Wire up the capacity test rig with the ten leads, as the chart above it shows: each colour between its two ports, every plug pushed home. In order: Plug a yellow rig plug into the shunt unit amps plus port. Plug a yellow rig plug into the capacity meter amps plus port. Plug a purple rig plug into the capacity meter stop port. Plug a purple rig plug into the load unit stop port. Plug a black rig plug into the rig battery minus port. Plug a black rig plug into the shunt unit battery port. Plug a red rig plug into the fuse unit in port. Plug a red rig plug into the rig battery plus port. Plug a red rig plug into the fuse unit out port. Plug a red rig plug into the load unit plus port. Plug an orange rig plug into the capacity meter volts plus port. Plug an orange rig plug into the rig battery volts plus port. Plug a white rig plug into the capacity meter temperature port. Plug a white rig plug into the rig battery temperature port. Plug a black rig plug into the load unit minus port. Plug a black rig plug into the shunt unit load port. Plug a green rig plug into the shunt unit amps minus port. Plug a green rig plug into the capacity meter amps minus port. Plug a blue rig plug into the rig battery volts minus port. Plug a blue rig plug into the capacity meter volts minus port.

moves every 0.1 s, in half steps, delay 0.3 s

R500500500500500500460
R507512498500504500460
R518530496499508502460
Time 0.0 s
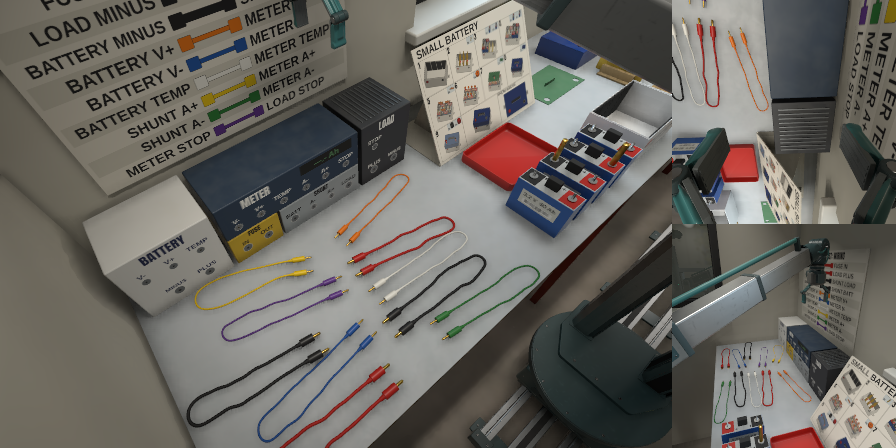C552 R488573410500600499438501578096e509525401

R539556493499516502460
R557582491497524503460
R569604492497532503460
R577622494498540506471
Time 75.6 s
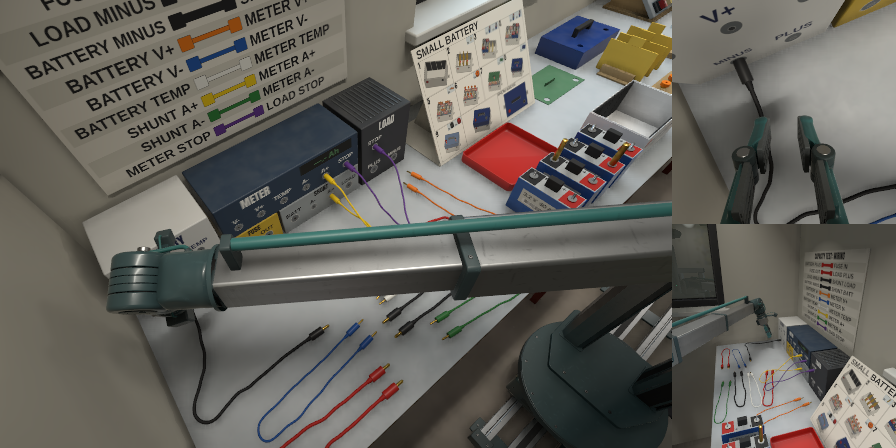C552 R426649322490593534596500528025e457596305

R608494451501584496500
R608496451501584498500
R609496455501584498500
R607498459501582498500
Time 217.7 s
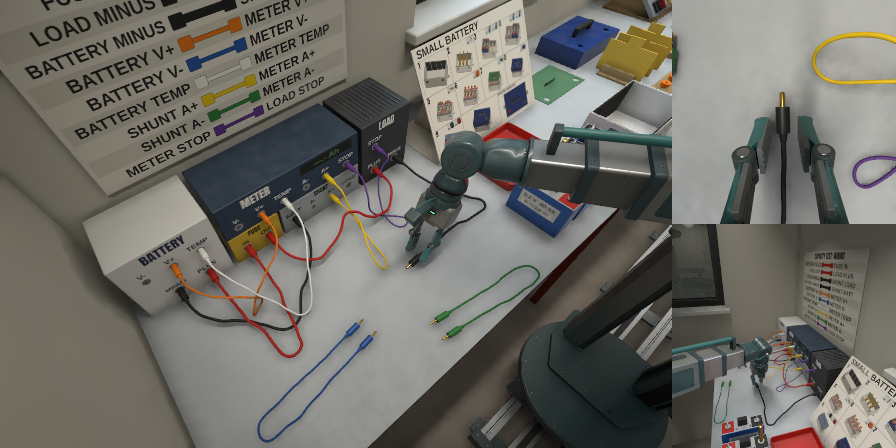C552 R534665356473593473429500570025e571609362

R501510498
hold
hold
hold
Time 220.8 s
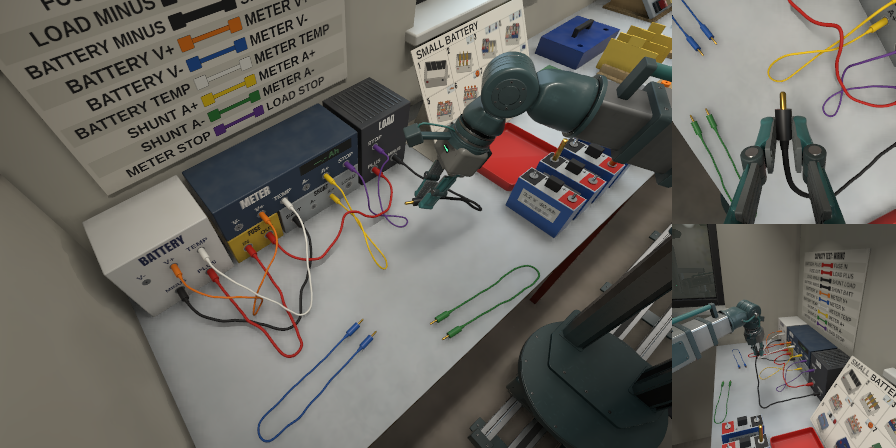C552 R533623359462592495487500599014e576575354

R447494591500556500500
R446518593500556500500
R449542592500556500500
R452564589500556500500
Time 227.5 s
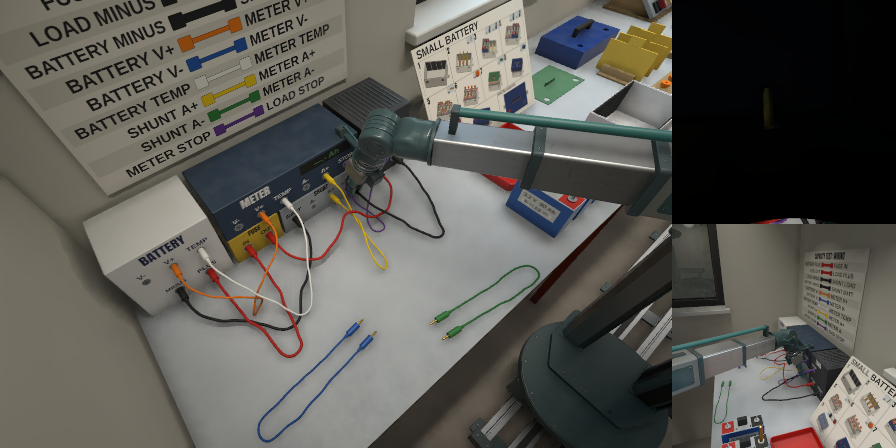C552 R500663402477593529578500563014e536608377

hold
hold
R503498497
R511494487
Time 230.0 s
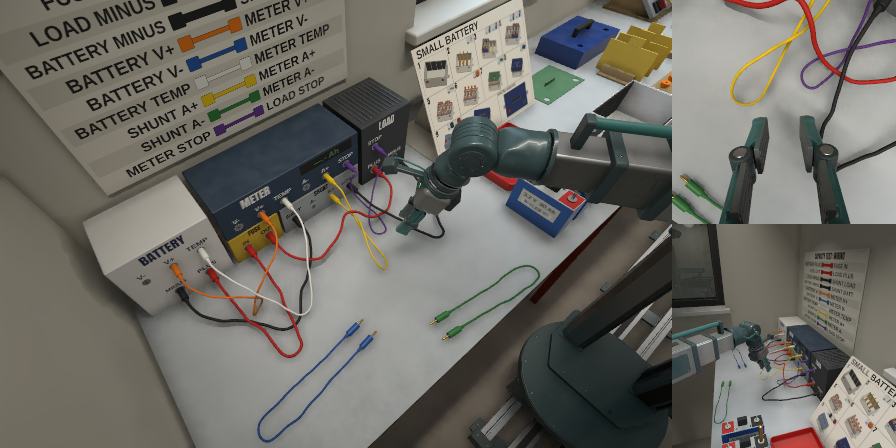C552 R527648361463593509522499598034e570595350

R545528391498442499500
R544530395498442499500
R542530398498442499500
R541532407498444499500
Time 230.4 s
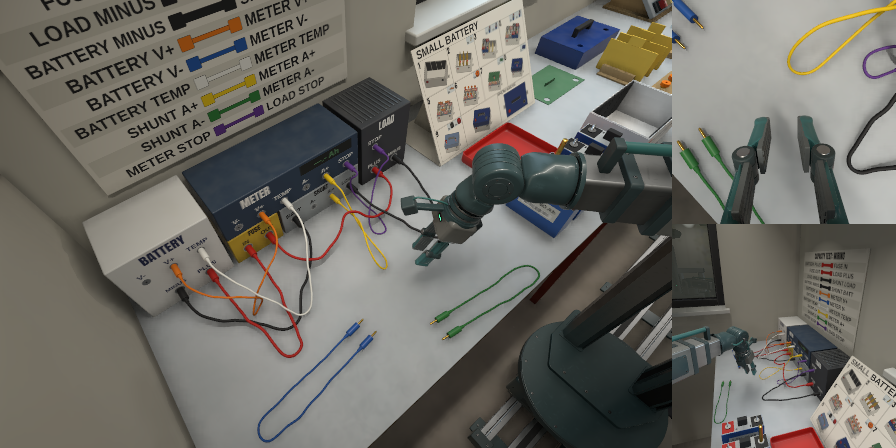C552 R534653344462593498492499600023e578599342

R535534417499448502500
R527534433500456500500
R516524457500470500500
hold
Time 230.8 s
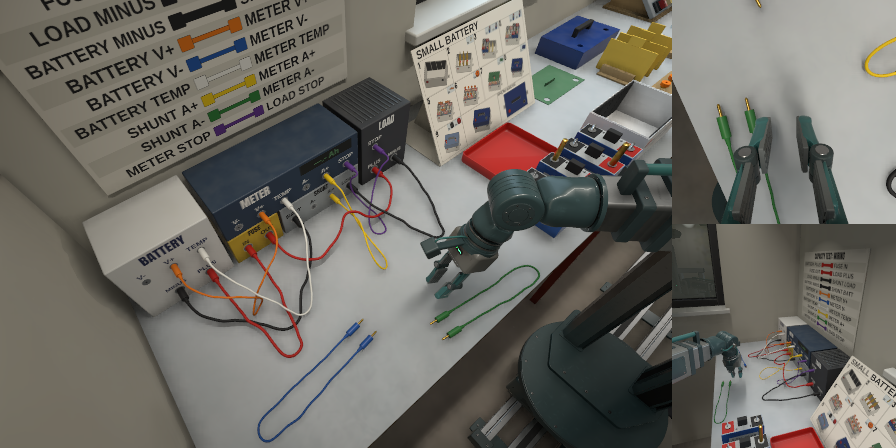C552 R540658329465593486463500593023e583603334

hold
hold
hold
hold
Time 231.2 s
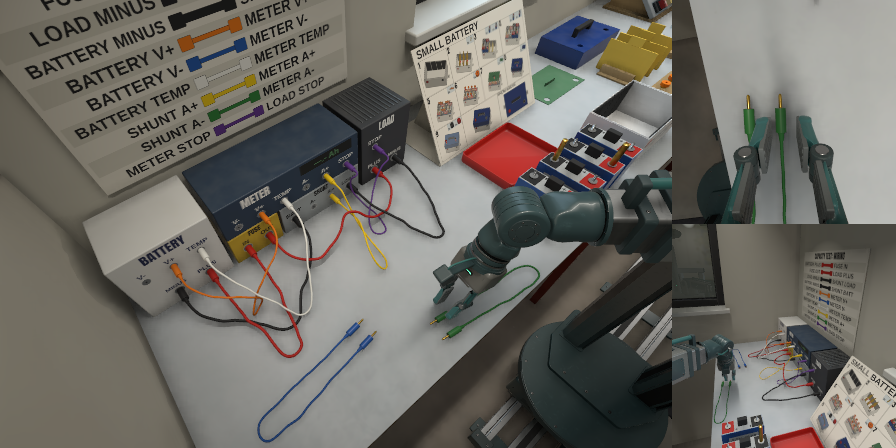C552 R543662323467593481449499586023e585606330

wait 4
R504516500500502500500
R507530498500504500500
R507542498
R505542498
R503534499
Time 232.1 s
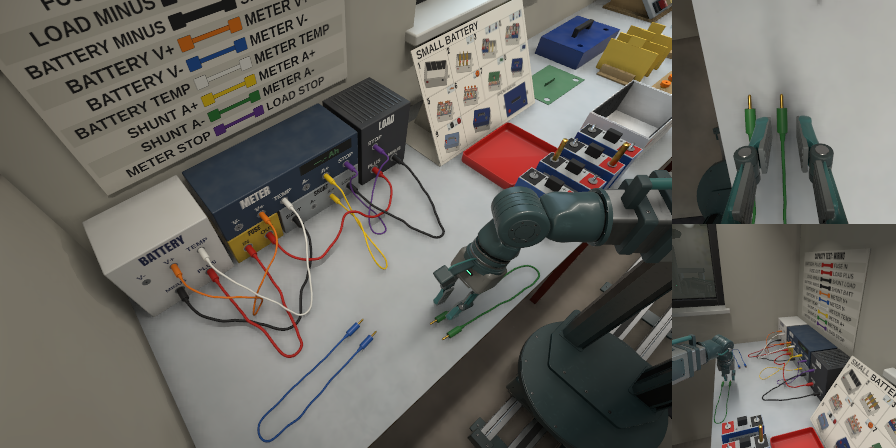C552 R543662323468593481448500586023e585606330

R500524500
R500516500
hold
hold
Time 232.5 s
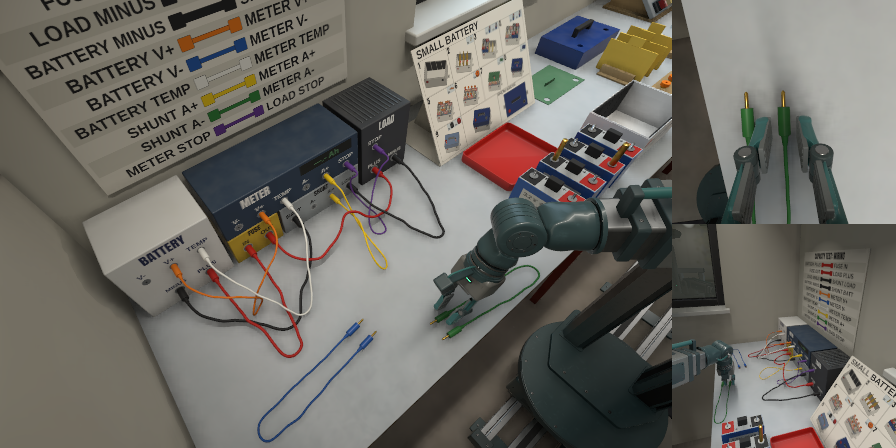C552 R544668322467593481450500586023e586611330

R500504500500500500490
R500504500500500500490
R500504500500500500490
hold
R500504500500500500486
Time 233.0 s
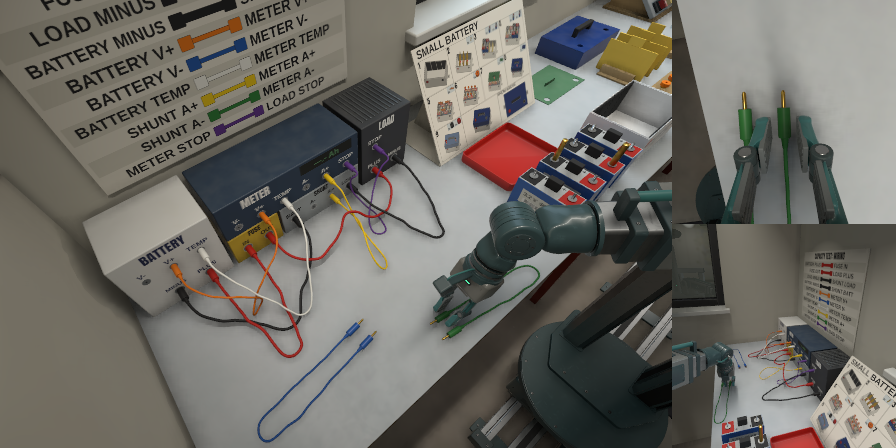C552 R544670322467593481450500586023e586613330

hold
hold
hold
R500502500
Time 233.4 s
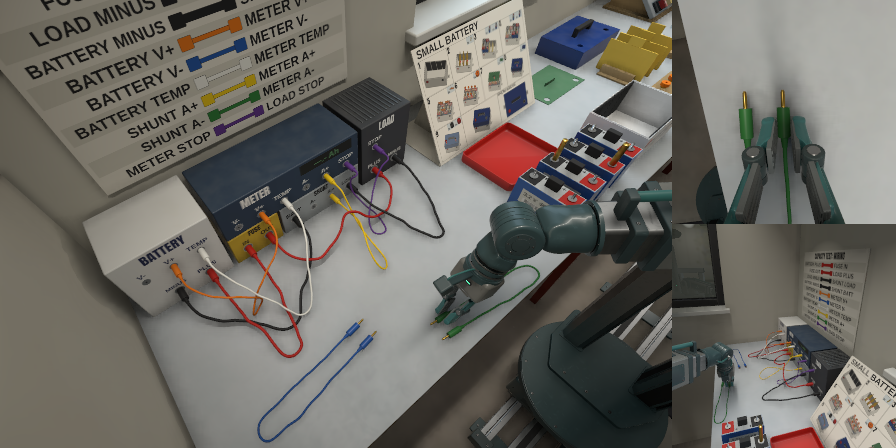C552 R544670322467593481450500586012e586613330

R499490502
R497474501
R495446502500504500500
R494422504500508500500
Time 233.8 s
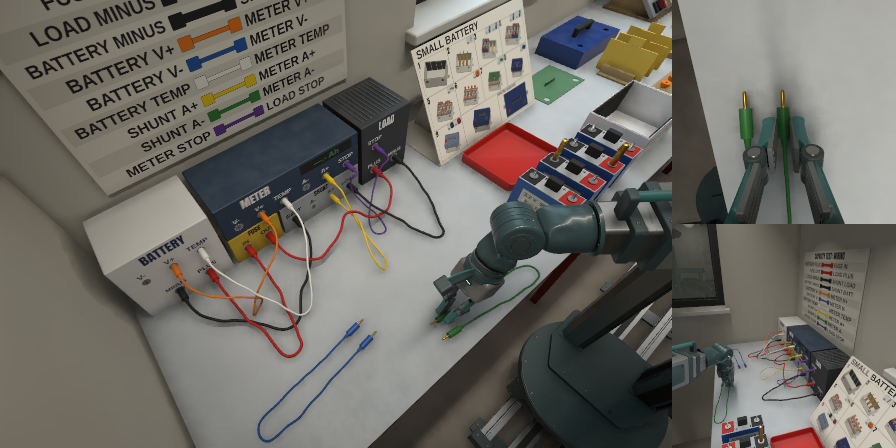C552 R544670322467592481450500586011e586613330

R490398505500514500500
R486384508500520500500
R482376515500524500500
R478374526500530500500
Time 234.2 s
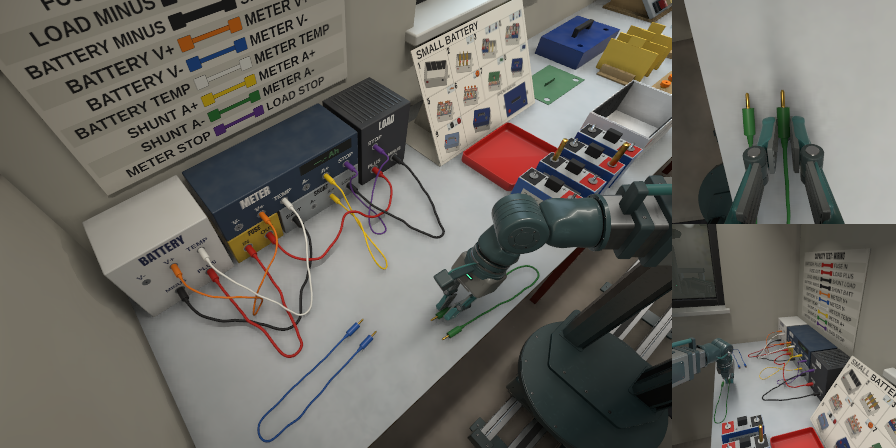C552 R544664323467593481451500587011e586608330

R464376538500534500500
R452382548499538502500
R439396556500542500500
R428412563500544500500
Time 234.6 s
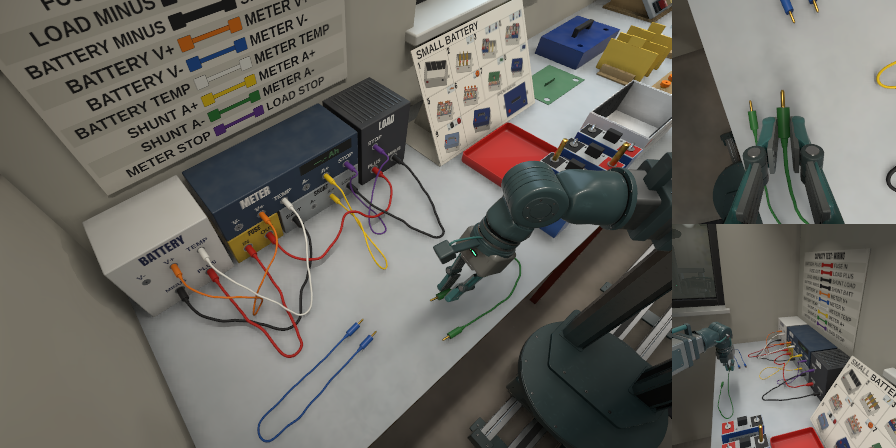C552 R541646324465593485461500592011e585593330

R418432572500548500500
R411448578500550500500
R408460585500552500500
R408470587500552500500
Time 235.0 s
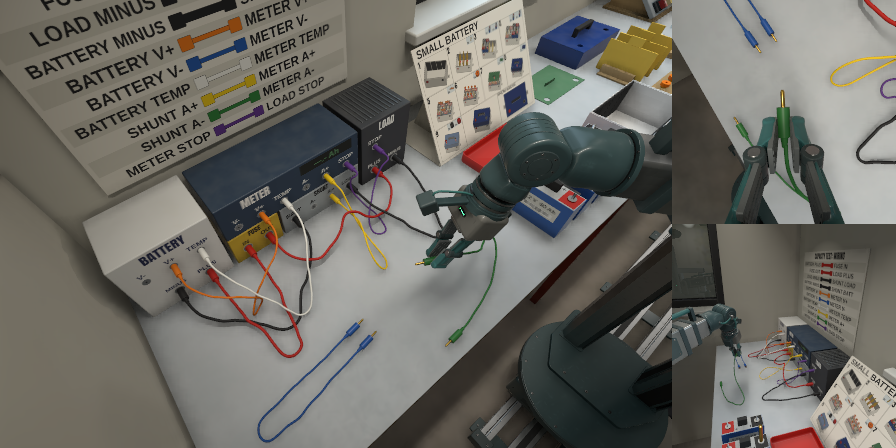C552 R533629332463593493481500598011e578580333

R405480588502554501500
R403488590502554501500
R402498585502554501500
R405506584502554501500
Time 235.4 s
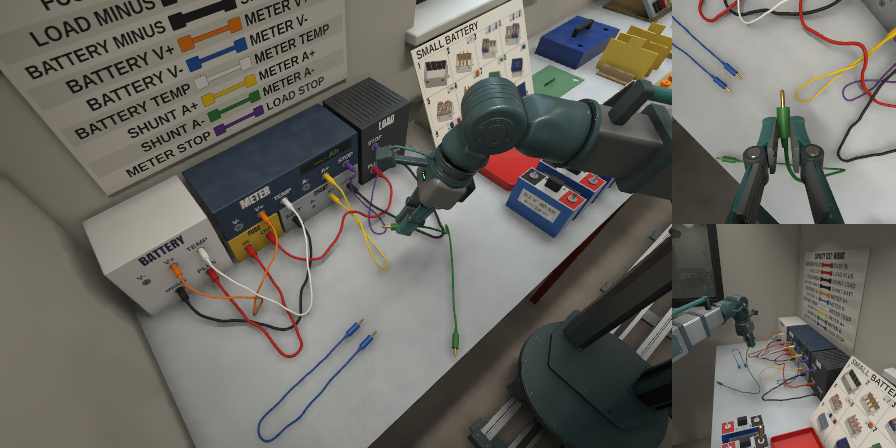C552 R520622344463593502507501600011e564574339

R409518583499552502500
R414528581499552502500
R419540579500550500500
R424552572502548501500
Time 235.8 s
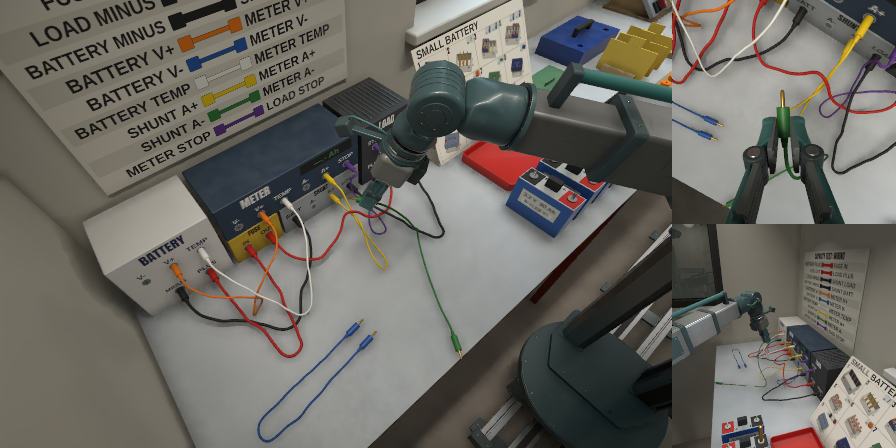C552 R505621357465593513535500594011e548572346

R433568565502546501500
R445582556502542501500
R460606545500538500500
R472624534500534500500
